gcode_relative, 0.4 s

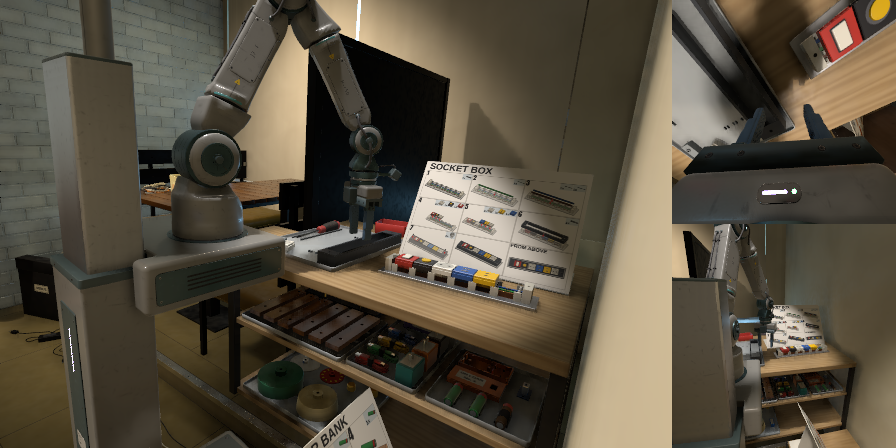R 379 -165 93, 1 0 -100, -37 -93 0, 55. Base. Camera -367 -729 323, 74 64 -22, 66 -75 5

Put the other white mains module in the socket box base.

G91 G1 X-18.3 Y72.6 Z-0.1 A-0.2 B-0.1 C14.8 S55.2
